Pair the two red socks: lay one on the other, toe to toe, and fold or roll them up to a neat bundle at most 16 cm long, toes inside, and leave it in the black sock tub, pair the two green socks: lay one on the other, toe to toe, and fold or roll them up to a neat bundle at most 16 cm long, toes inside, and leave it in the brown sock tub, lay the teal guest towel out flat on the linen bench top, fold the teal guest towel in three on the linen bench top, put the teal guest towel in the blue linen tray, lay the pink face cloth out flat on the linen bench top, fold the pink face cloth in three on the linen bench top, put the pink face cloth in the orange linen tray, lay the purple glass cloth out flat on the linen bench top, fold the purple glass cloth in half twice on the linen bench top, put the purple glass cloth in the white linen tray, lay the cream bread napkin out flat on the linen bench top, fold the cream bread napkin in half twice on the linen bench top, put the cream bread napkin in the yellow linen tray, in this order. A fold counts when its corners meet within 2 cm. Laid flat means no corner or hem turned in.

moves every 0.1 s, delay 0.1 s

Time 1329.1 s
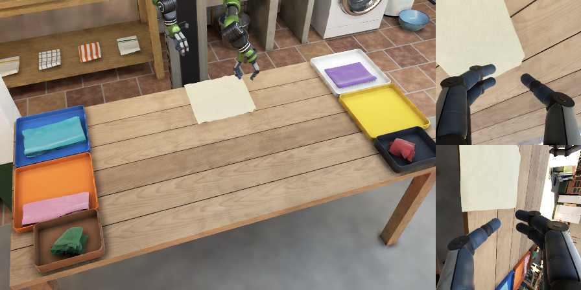C548 R449799679543561434533421449023t500479645i512519646m488519646e376739773 L526803635500600500596500471039t500528645i512472646m488473646e509738726

R500504501e500504500 L500504501e500503498
R500510501e500511500 L500510501e500510499
R500519501e500519499 L500519501e500518499
R501527501e500525499 L500527501e500523498
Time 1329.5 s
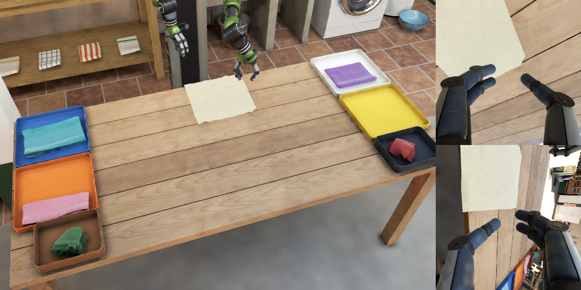C548 R449801679543561434533421449023t500479645i512519646m488519646e376740773 L525805635500600500596500471039t500528645i512472646m488473646e509739726

R501531501e501527499 L500531501e500526498
R500530501e500528499 L500530501e500526498
R500528501e500528500 L500527501e500527499
R500528502e500528500 L500527501e500527499
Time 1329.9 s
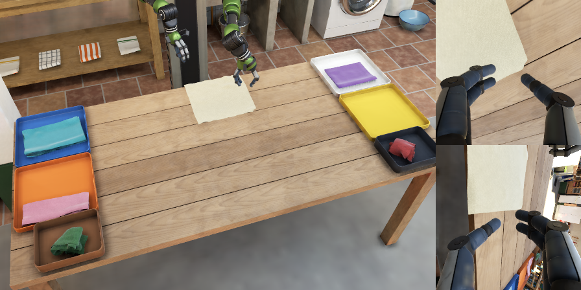C548 R449811679543561434533421449023t500479645i512519646m488519646e376748772 L525815635500600500596500471039t500528645i512472646m488473646e509746726

R500527502e500528500 L500526501e500527499
R500527501e500528500 L500527501e500527499
R500527501e501528500 L501527501e500527499
R500526501e501528500 L501527501e500527499
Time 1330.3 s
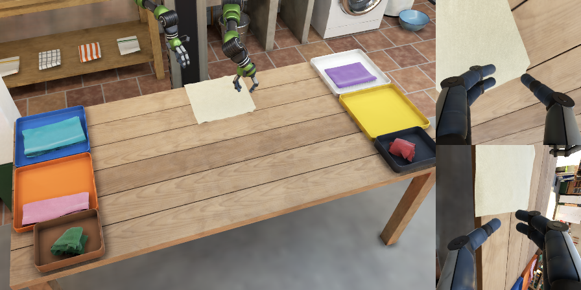C548 R449820680543561434533421449023t500479645i512519646m488519646e376757772 L525824635500600499596500471039t500528645i512472646m488473646e509755726

R500524501e500528500 L500524501e500527500
R500518501e500526500 L500518501e500526500
R500511501
hold
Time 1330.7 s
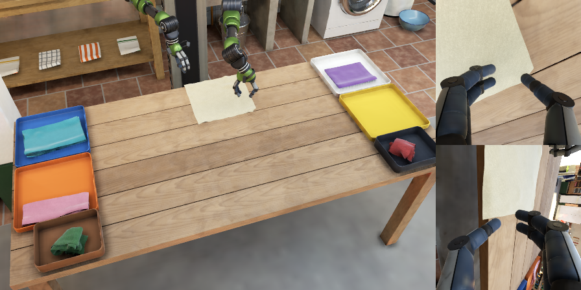C548 R449827680543561434533421449023t500479645i512519646m488519646e376766773 L526831635500600499596500471039t500528645i512472646m488473646e509764726

hold
hold
hold
hold
L500503500500503500500t500502500i500499500m500498500
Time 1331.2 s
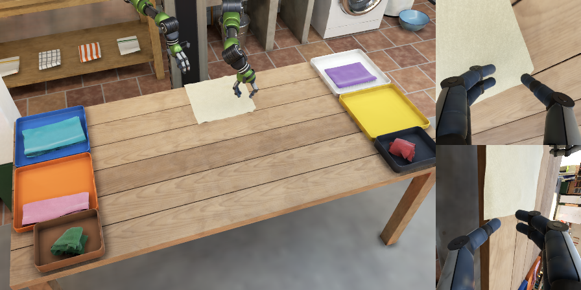C548 R449828680543561434533421449023t500479645i512519646m488519646e376768773 L526832635500600499596500471039t500528645i512472646m488473646e509766726

L500506500500505500500
L501511499500509500500
L501515499500511500500
L501518499500513500500
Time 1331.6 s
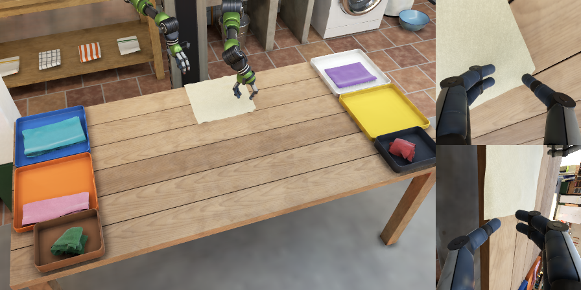C548 R449828680543561434533421449023t500479645i512519646m488519646e376768773 L526834634500600500594500465042t500530645i512471646m488471646e509766726

L500519499500513500500
L500520499500511500500
L500521499500508500500
L500518499499505500500
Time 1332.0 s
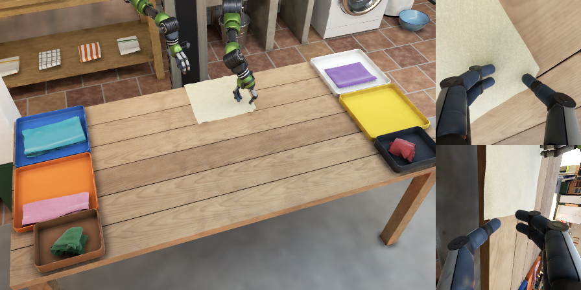C548 R449828680543561434533421449023t500479645i512519646m488519646e376768773 L526840633500600500588500453042t500530645i512471646m488471646e510766726

L500514500
hold
hold
L500501501
